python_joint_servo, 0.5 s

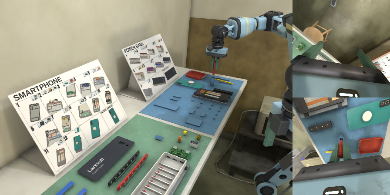R joints 61 91 -49 115 -93 82 -45, 363 -485 938, 0 0 -100, 94 -35 0, 11. L joints 124 93 -90 138 -80 100 -119, 290 389 1041, 0 0 -100, -25 97 0, 110. Torso joints 454. Base. Camera 530 855 1418, 15 -87 -46, -98 -17 0
right.servo_j([1.073, 1.587, -0.860, 2.010, -1.622, 1.428, -0.778])
right.gripper.move(0.011)
left.servo_j([2.164, 1.625, -1.569, 2.414, -1.402, 1.737, -2.081])
left.gripper.move(0.110)
torso.move(0.454)
base.move(0.000, 0.000, 0.000)

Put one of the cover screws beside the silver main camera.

right.servo_j([1.054, 1.580, -0.875, 2.005, -1.641, 1.398, -0.777])
right.gripper.move(0.007)
